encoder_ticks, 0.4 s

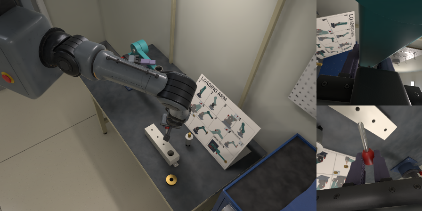R joints -5 92 -59 103 -7 7 78, 261 -476 180, 29 32 -90, -34 92 21, 21. L joints 24 -5 -61 67 -7 9 108, 458 -300 340, 39 -92 -1, 1 0 100, 38. Torso joints 583. Base. Camera -414 -753 1264, 56 27 -79, 43 -90 0
1986,3092,1376,3222,1971,2127,2932,21,2317,1991,1349,2812,1966,2149,3276,38,583,0,0,2048

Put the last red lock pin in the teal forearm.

1999,3060,1394,3263,1957,2107,2797,0,2321,1985,1345,2807,1965,2152,3272,55,583,0,0,2048
